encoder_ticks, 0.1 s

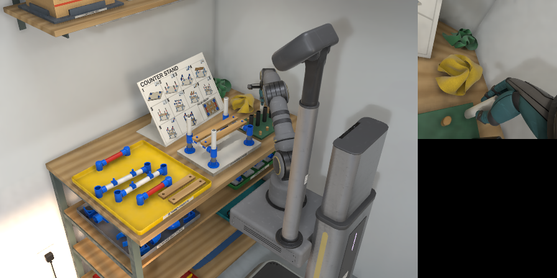R joints 33 45 -19 67 13 33 3, 499 -431 79, 0 0 -100, 60 -80 0, 18, tips 13 24 105, 18 54 106, 3 54 106. Torso joints 460. Base. Camera -541 1062 1097, 56 -60 -57, -73 -68 0
2423,2563,1835,2808,2192,2424,2078,18,13,24,105,18,54,106,3,54,106,460,0,0,2048

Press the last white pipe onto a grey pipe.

2423,2563,1835,2808,2192,2424,2078,0,13,26,105,18,49,106,3,48,106,460,0,0,2048
